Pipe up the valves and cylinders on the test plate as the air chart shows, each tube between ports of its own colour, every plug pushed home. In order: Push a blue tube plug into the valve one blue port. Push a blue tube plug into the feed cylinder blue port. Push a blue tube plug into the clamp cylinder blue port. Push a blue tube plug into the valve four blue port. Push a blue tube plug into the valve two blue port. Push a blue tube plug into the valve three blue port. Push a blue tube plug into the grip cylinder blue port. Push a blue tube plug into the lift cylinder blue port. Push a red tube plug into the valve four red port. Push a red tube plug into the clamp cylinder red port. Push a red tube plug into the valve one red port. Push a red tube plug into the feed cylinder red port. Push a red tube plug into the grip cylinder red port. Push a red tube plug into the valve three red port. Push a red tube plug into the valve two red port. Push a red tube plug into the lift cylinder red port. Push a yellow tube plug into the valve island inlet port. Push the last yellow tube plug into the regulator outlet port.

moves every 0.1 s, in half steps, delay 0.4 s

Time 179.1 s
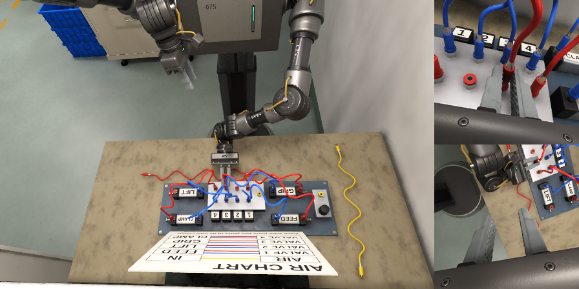C560 R468643386520597488484491402030e395574413 L485742340497537407400500503012e547674385

L502524500
hold
L502514500
L502508500
L502500500
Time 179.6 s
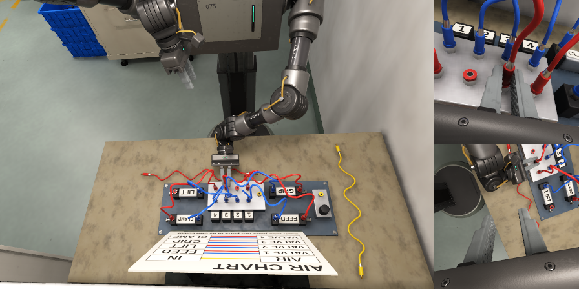C560 R468642387520597488484491402030e395574413 L485745340497536407400500503012e544675386

L502496500
L502494500
hold
hold
hold
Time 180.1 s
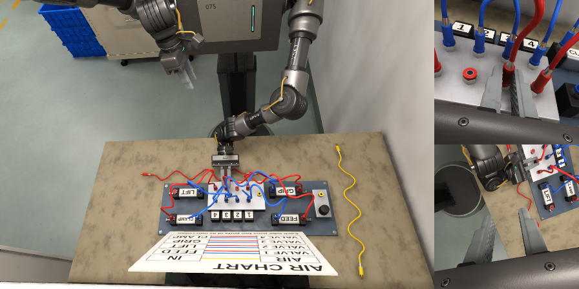C560 R468643386520597488484491402030e395574413 L485745340497536407400500503012e545675386

hold
L502498500
L500500500498500500518
hold
hold
hold
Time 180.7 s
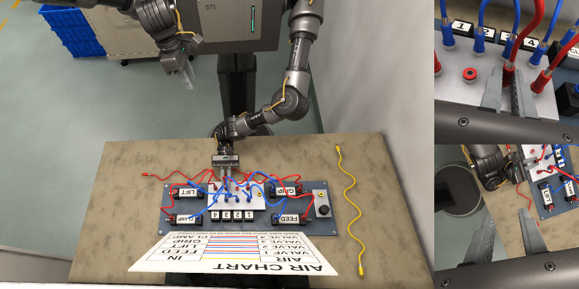C560 R468643386520597488484491402030e395574413 L485745340497538408400500503012e546675386

L500502500
hold
L500500504
L502492524
L504482546
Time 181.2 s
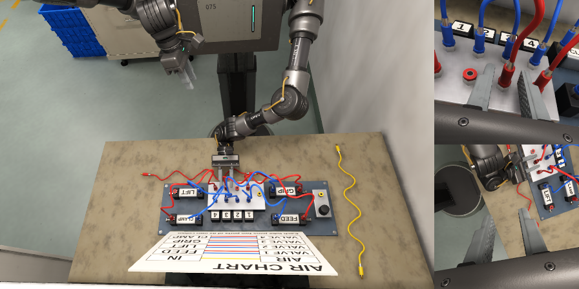C560 R468643386520597488484491402030e395574413 L485745340497537407400500503030e545675386

L506472568502502500500
L512460580504508500500
L522444564512526498500
L530434538520542498500
L532424520522550496500
